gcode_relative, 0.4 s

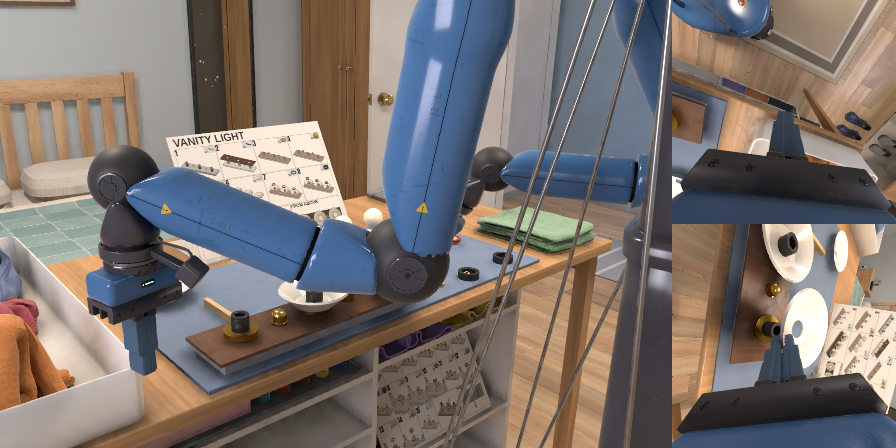R 359 -124 926, 68 22 -70, 66 21 72, 5. L 370 420 930, 0 0 -100, 0 100 0, 0. Base. Camera -226 811 1319, 58 -75 -31, -79 -61 0

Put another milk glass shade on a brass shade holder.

T1 G91 G1 X-9.4 Y-2.5 Z-11.1 A0.0 B0.0 C0.0 S0.3
